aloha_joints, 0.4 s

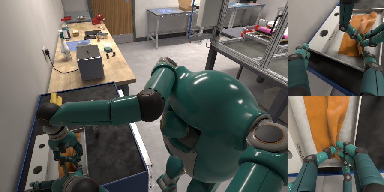R joints 128 -21 129 86 79 85 -25, 510 -164 34, -3 1 -100, -98 20 3, 0, tips 0 -7 143, 12 6 145, -12 6 145. L joints 81 35 -63 84 -95 39 -118, 567 -113 41, 30 -76 -57, -95 -16 -28, 126, tips 0 75 146, 12 -74 147, -12 -74 147. Torso joints 479. Base. Camera 472 309 619, -42 -69 -60, -85 53 -1
[1.406, 0.606, -1.098, 1.466, -1.662, 0.676, -2.066, 1.00, 0.000, 0.075, 0.146, 0.012, -0.074, 0.147, -0.012, -0.074, 0.147, 2.234, -0.372, 2.248, 1.503, 1.373, 1.488, -0.432, 0.00, 0.000, -0.007, 0.143, 0.012, 0.006, 0.145, -0.012, 0.006, 0.145, 0.479, 0.000, 0.000, 0.000]

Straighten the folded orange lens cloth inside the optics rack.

[1.405, 0.605, -1.105, 1.468, -1.682, 0.670, -2.062, 1.00, 0.000, 0.074, 0.146, 0.012, -0.074, 0.147, -0.012, -0.074, 0.147, 2.247, -0.352, 2.231, 1.474, 1.354, 1.517, -0.418, 0.00, 0.000, -0.002, 0.141, 0.012, 0.002, 0.143, -0.012, 0.002, 0.143, 0.479, 0.000, 0.000, 0.000]
